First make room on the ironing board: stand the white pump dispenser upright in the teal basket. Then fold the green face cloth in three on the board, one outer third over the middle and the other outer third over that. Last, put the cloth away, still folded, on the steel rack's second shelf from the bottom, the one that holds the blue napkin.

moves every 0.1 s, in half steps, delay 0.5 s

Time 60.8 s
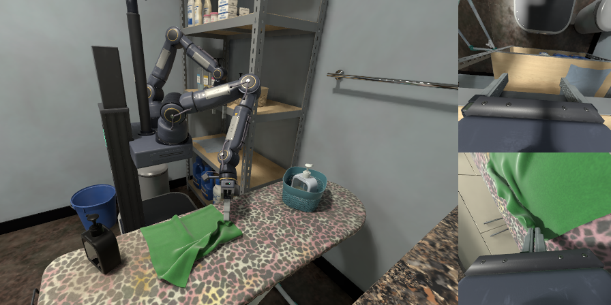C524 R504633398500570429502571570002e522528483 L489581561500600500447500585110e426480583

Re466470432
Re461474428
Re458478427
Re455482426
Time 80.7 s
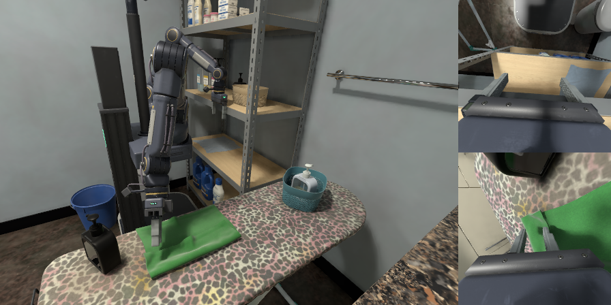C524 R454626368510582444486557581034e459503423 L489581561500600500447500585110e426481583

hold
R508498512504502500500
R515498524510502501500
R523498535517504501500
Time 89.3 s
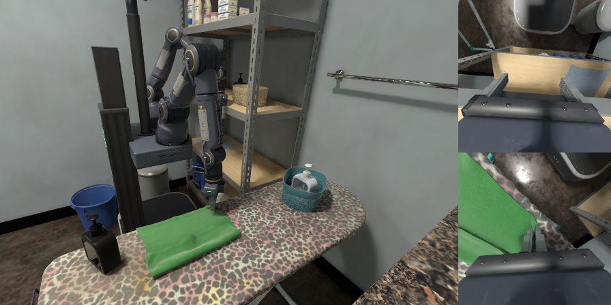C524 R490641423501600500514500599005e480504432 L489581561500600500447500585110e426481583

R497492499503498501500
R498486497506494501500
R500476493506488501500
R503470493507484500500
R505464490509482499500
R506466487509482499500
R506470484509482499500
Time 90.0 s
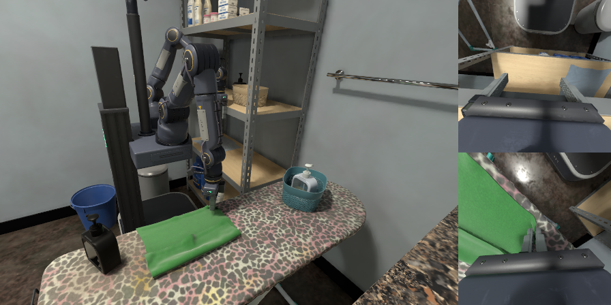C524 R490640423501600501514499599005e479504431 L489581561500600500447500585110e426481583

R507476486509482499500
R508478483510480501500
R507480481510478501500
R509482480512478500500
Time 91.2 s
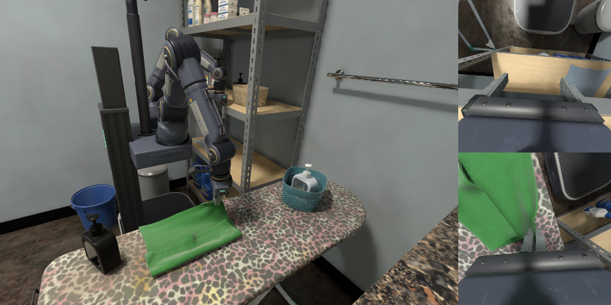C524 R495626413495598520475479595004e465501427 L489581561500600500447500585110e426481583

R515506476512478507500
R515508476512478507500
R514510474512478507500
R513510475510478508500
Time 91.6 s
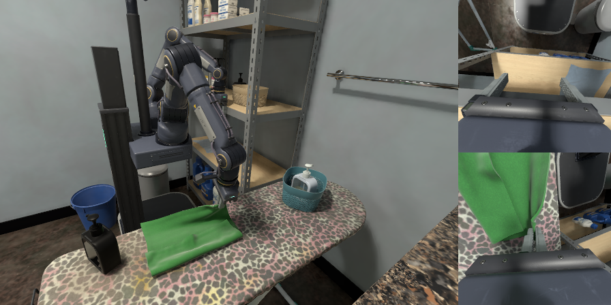C524 R499624407487595527459470586004e467507422 L489581561500600500447500585110e426481583

R512510478510478508500
R510510482510480508500
R509510485509482506500
R507510486506482506500
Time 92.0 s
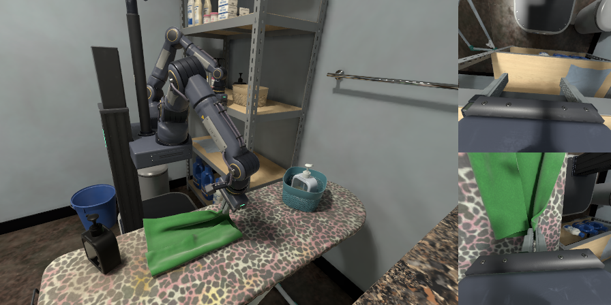C524 R502625402478592532447461576004e471516418 L489581561500600500447500585110e426481583

R509512487504484507500
R507514488505484508500
R506514491506484506500
R504514491506484506500
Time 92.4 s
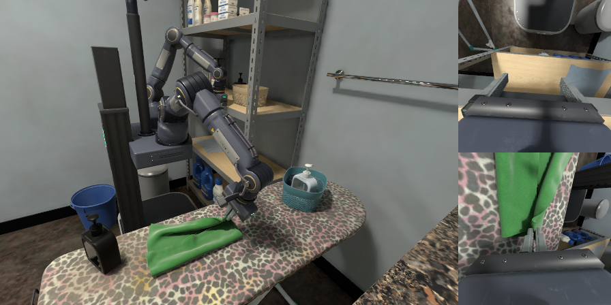C524 R505628396466587535439452562004e478529415 L489581561500600500447500585110e426481583

R502514492503488505500
R501512494503490505500
R501508497502492503500
hold
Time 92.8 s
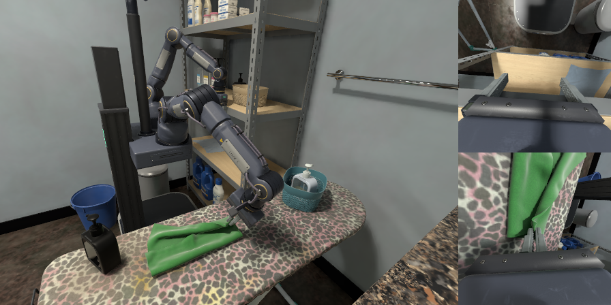C524 R507631394458584534434446553004e483537415 L489581561500600500447500585110e426481583

hold
hold
hold
R501498497500500500514
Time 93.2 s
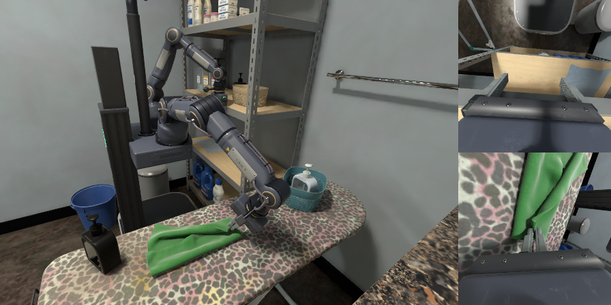C524 R508634392453582533433442546004e485542416 L489581561500600500447500585110e426481583

R502496496500500500520
R502494496
R499490498500500500526
R502484499
R503478498500500500514
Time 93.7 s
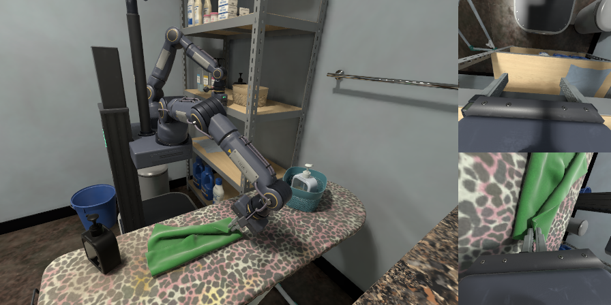C524 R508634392452581532432442545004e486544416 L489581561500600500447500585110e426481583

R508466495
R511460491
R510470494
hold
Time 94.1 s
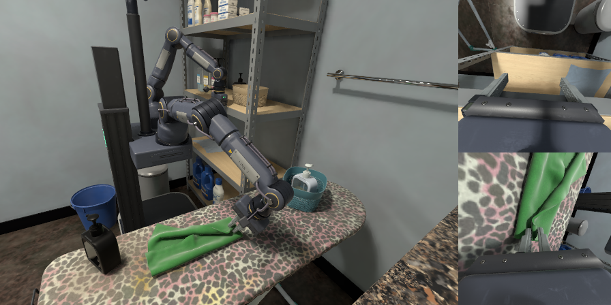C524 R509633391451581532432442545027e487544416 L489581561500600500447500585110e426481583

R498498501
hold
hold
hold
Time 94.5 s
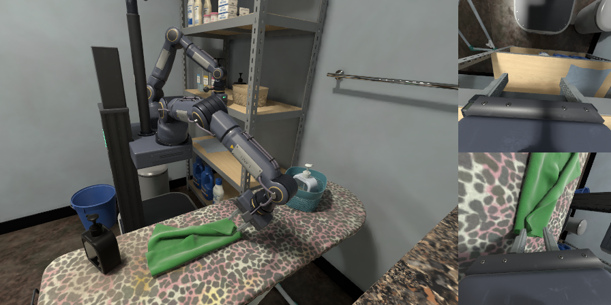C524 R511627390451581532432442545034e487542417 L489581561500600500447500585110e426481583

R484494501497502495500
R469490501495502492500
R454484499491506487500e448434488
R445484499489508483500e436424493
R435482499486508483500e431416499
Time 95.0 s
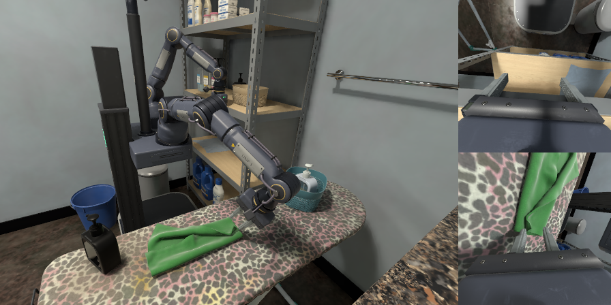C524 R512626390451581532432442545034e487542417 L489581561500600500447500585110e426481583

R429484500485508481500e432416508
R426492502485510481500
R423498506486510483500
R423500509488510484500
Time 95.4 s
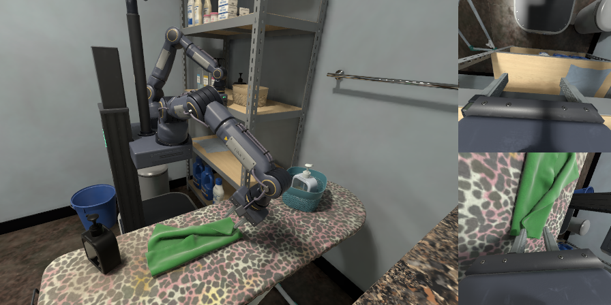C524 R505624389458586530430449550034e478529415 L489581561500600500447500585110e425481583

R421504510489508486500
R421506510487508487500e472454527
R423506509486510485500e486458530
R423504509486510485500e488462529
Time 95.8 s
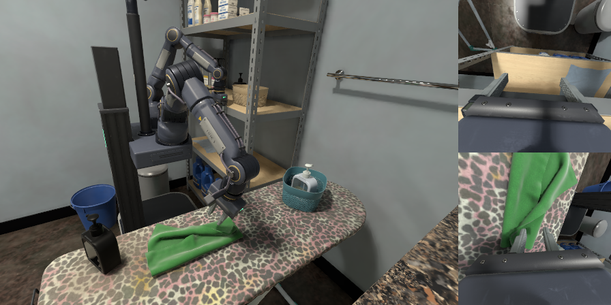C524 R490623390472593523427464559034e464513418 L489581561500600500447500585110e426481583

R423504509489508486500e483472522
R425508510490508488500e483482514
R428516510488508489500e482490505
R435522510489506490500e483500496
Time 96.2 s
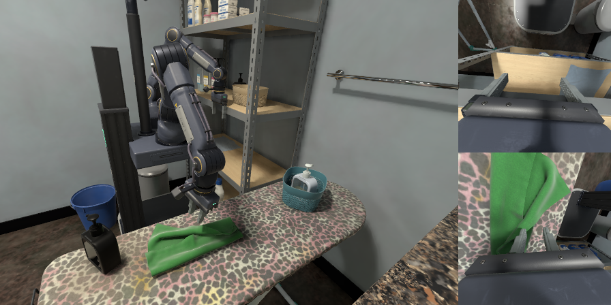C524 R477624391482597516428475565034e458505421 L489581561500600500447500585110e426481583

R444528509493504493500e484508489
R455528507494504494500e483514485
R464524506495502496500e484514486
R479512504e490508492
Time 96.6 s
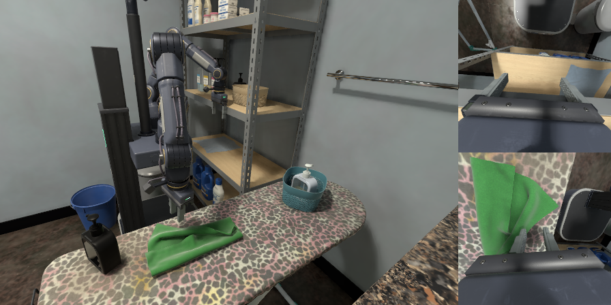C524 R459626393494600507431490572034e454498426 L489581561500600500447500585110e426481583

Re498504497
hold
hold
R498502501
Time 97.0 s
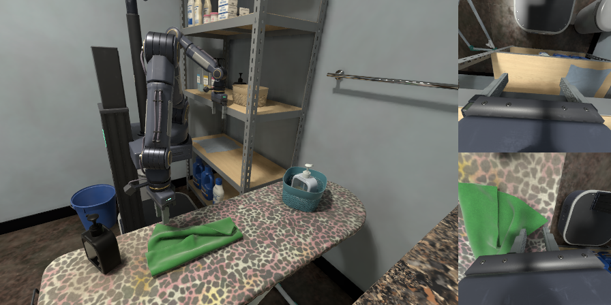C524 R448631394499600502433498575034e450500424 L489581561500600500447500585110e426481583

R497506502
R496510500499502498500
R496510500
R496510500e506508494
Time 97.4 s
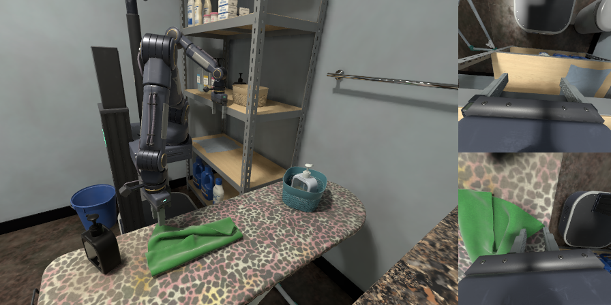C524 R447632395499600501433499574034e450501423 L489581561500600500447500585110e426481583

R497510502
R498510501
R498510501
R500510500
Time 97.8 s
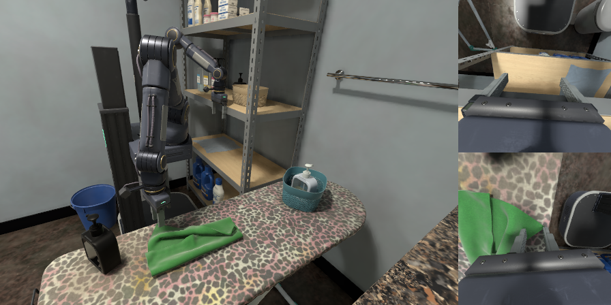C524 R446634395500600501434499575034e449502422 L489581561500600500447500585110e426481583

R500510500
R501510502
R499510503
R498508501
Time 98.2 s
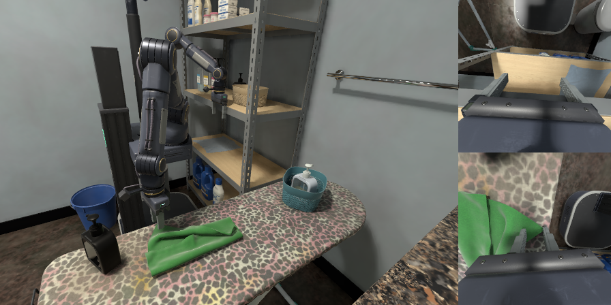C524 R446637395500600501434499575034e449504421 L489581561500600500447500585110e426481583

R498506501
R498506501
hold
R498504501
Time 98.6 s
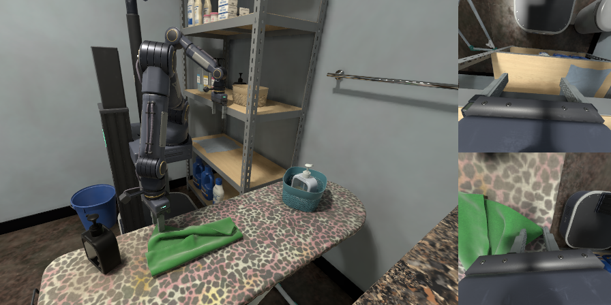C524 R446639395500600501434499575034e449505420 L489581561500600500447500585110e426481583

R498506501
R498506501
R498498501
hold
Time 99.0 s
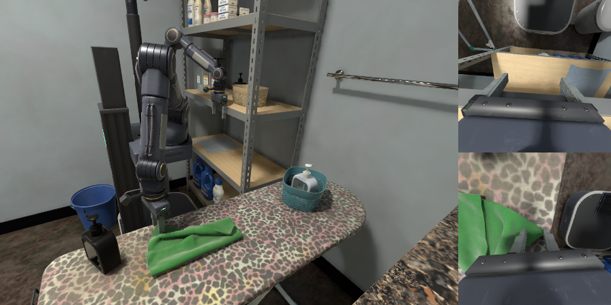C524 R446640395500600501434499575034e449507419 L489581561500600500447500585110e426481583

hold
hold
hold
hold
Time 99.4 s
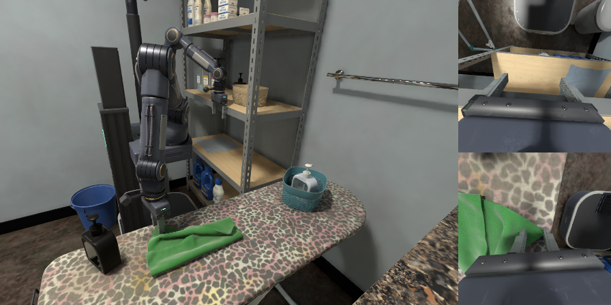C524 R446640395500600501434500575034e449507418 L489581561500600500447500585110e426481583

hold
R498502501
hold
R498504501
R498504501500500500493
R500502500
hold
R500502500500500500504
hold
R500504500
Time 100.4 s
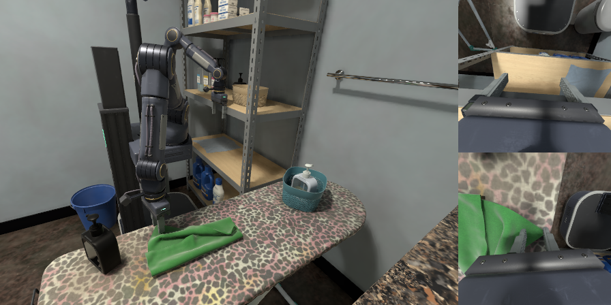C524 R446641395500600501434500575034e449507418 L489581561500600500447500585110e426481583

R498504501
R498502501501500502515
R498502501501500502494
R500504500500500500490
R500504500500500500490
R500502500500500500490
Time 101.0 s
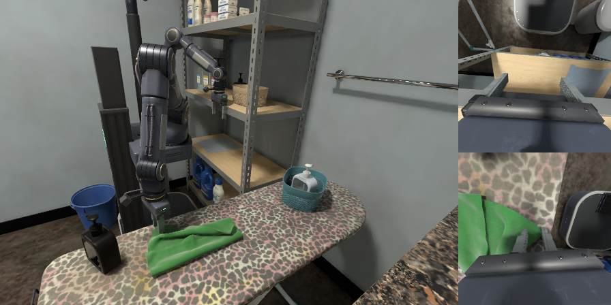C524 R446641394500600501434500575028e449507418 L489581561500600500447500585110e426481583

R500502500500500500490
R498502504500500500490
R498504504
hold
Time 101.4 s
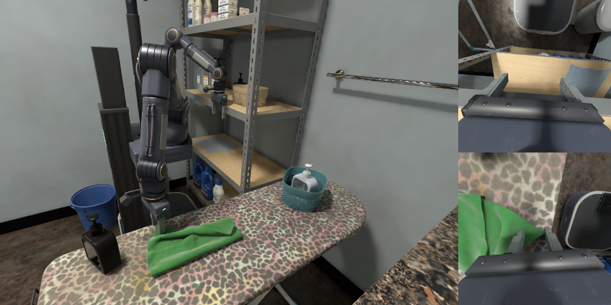C524 R446641394500600501434499575043e449507418 L489581561500600500447500585110e426481583

R499502503503500501494
hold
R498504501
R498504501500500500500
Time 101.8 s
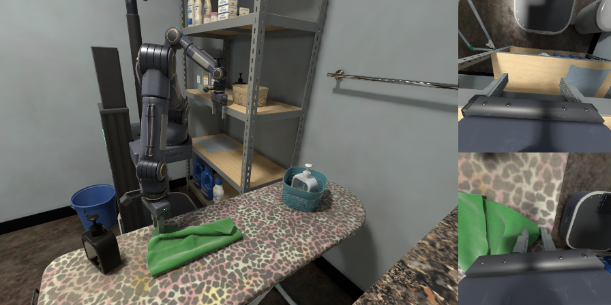C524 R446641394500600500434500575024e449507418 L489581561500600500447500585110e426481583

R498504501500500500495
hold
R499504503
hold
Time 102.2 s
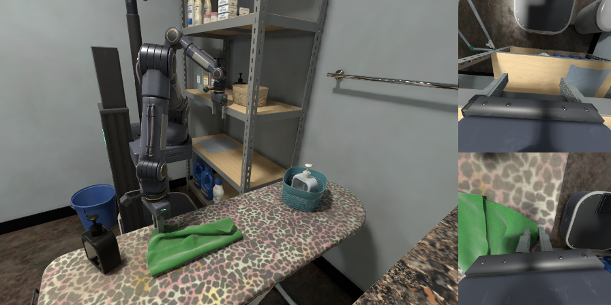C524 R446641394500600501434499575018e449507418 L489581561500600500447500585110e426481583

R499502503500500500495
hold
R498504501
hold
R499504503503500501497
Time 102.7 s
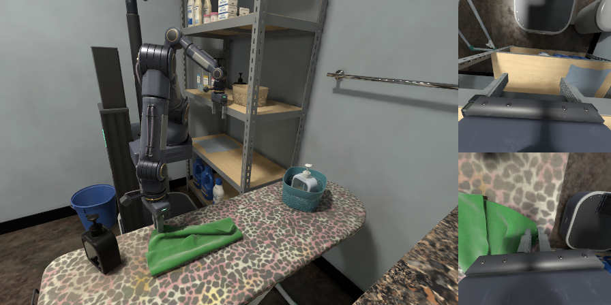C524 R446641394500600500434500575014e449507418 L489581561500600500447500585110e426481583

hold
R499502503500500500500
hold
R499504503
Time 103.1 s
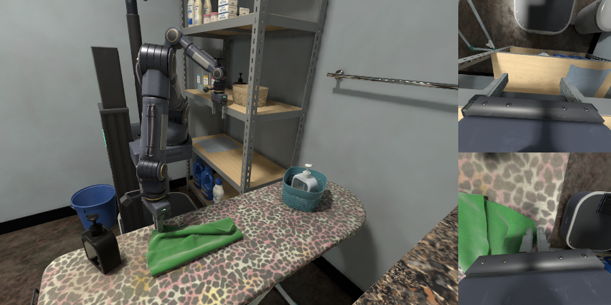C524 R446641394500600500434500575009e449507418 L489581561500600500447500585110e426481583

R499504503502500499490
hold
hold
hold
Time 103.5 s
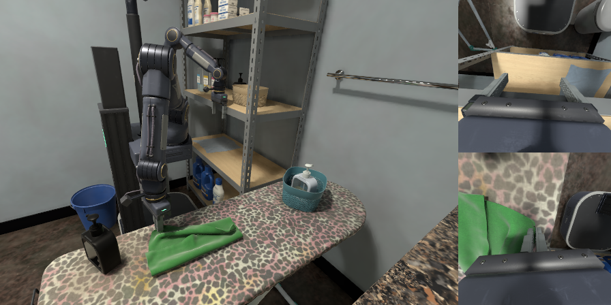C524 R446641394500600500434500575005e450507418 L489581561500600500447500585110e426481583

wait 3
R499492498501502502500
R497484495502504503500
R496476490506504506500
R496470490506506506500
R497466488506508506500
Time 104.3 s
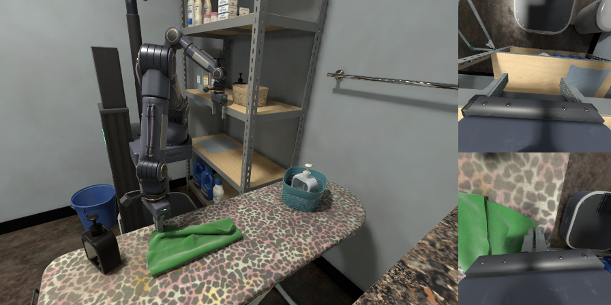C524 R446641394500600501434500575004e449507418 L489581561500600500447500585110e426481583

R499468487506510506500e534492512
R501470483509510506500e534498509
R503472479509510506500e527502504
R500476478509510506500
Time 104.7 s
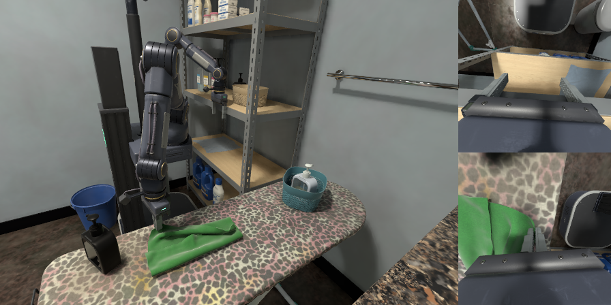C524 R446637392497600503436496576004e452506420 L489581561500600500447500585110e426481583

R502480477508512505500
R504484473508514505500
R507484470508514505500
R508486469509514506500
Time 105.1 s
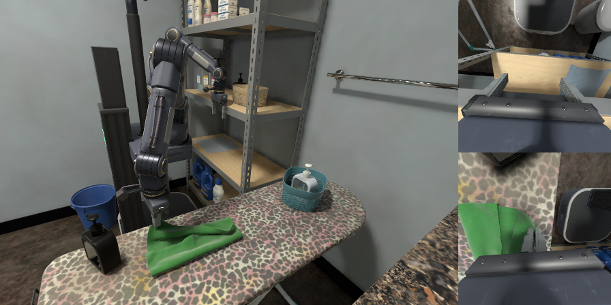C524 R446630389493599510442488581004e459504422 L489581561500600500447500585110e426481583

R507488467509516506500
R507492467509516504500
R508494469509514504500
R508498469509514504500
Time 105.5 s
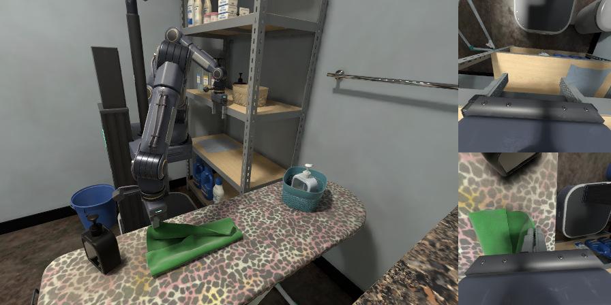C524 R448627383491598516450482585004e461506421 L489581561500600500447500585110e426481583

R511502469509514504500
R509504470509514504500
R509506470509512504500
R508508471508512502500
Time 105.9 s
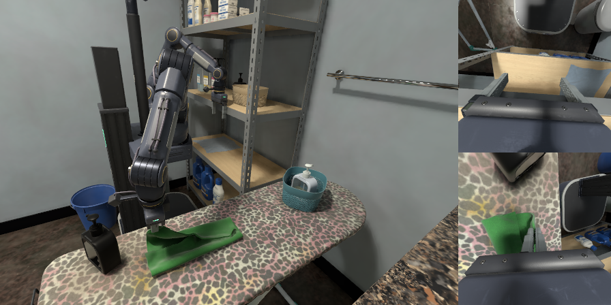C524 R449625376489597524460474588004e462512417 L489581561500600500447500585110e426481583

R507510474507514503500
R507510477507514503500
R509512480506512501500
R507512481506510501500
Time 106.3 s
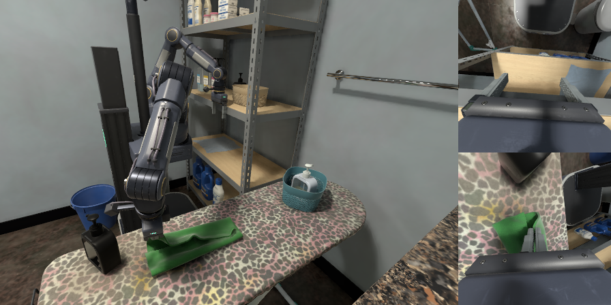C524 R452625370489595531469468589004e463519414 L489581561500600500447500585110e426481583

R506512484506510501500
R506512484504510500500
R506514487503510501500
R507514488503508501500
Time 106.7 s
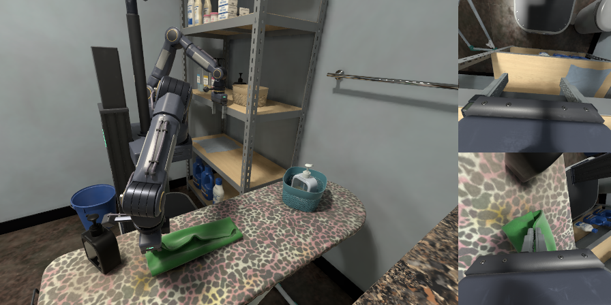C524 R454628365490593537478462590004e462528409 L489581561500600500447500585110e426481583

R506516491503508501500
R503512493502508499500
R501510497
R499504498500502500500
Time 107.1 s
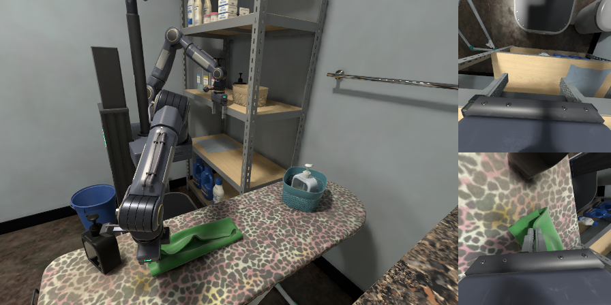C524 R455631361493591541485459590004e460539406 L489581561500600500447500585110e426481583

hold
hold
hold
R500498496
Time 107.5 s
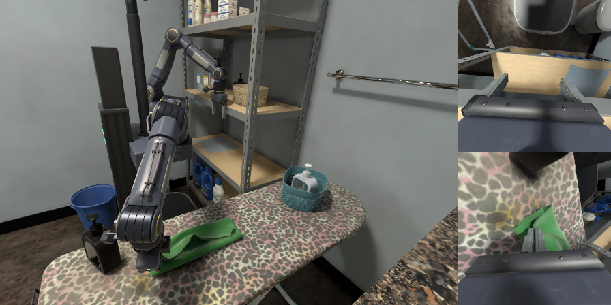C524 R456634359495590542489457590004e459545405 L489581561500600500447500585110e426481583

R498500489497502499500
R496502486494502499500
R496502486493500500500
R499504487493500500500
R499506487494500499500
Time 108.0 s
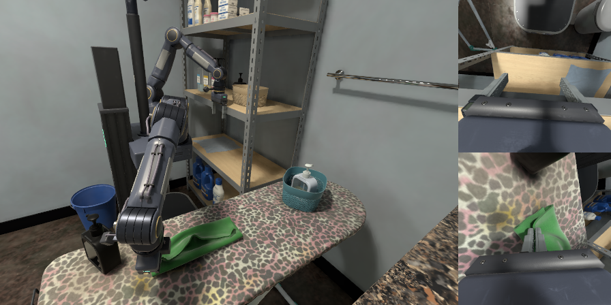C524 R456634359495590543489457590004e458546404 L489581561500600500447500585110e426481583

R497506492494500499500
R498504497
R499500498
hold
